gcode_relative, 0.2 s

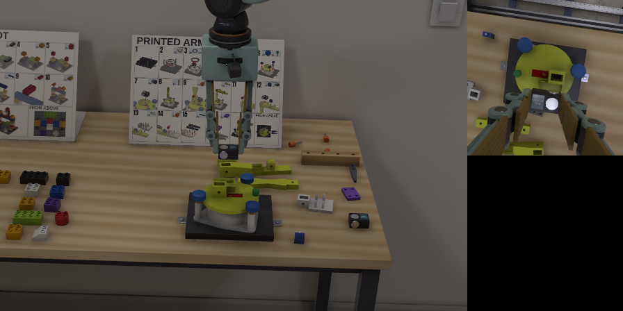R 830 -392 998, -2 1 -100, 100 1 -2, 44. Base. Camera 836 1162 1813, -1 -88 -48, -100 -1 4

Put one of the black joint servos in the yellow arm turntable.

G91 G1 X6.0 Y-2.2 Z-30.3 A0.0 B-0.1 C0.4 S31.0
